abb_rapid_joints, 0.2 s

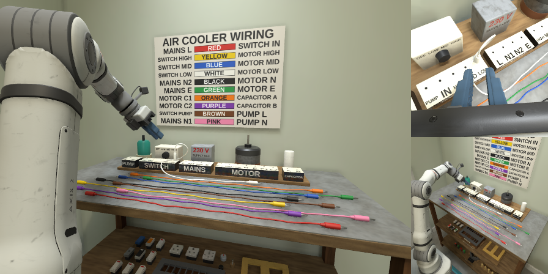R joints -27 15 84 -45 68 65, 636 131 151, 54 -45 -71, -49 -85 18, 17. Torso joints 200. Camera -55 -208 248, 97 22 -14, 22 -97 0
MoveAbsJ [-27.0,15.0,83.5,-44.6,67.9,65.1], vmax, fine, tool0;
g_MoveTo 17.1;
Set_torso [200.3];

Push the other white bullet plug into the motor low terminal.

MoveAbsJ [-25.2,14.0,81.3,-40.3,70.1,51.0], vmax, fine, tool0;
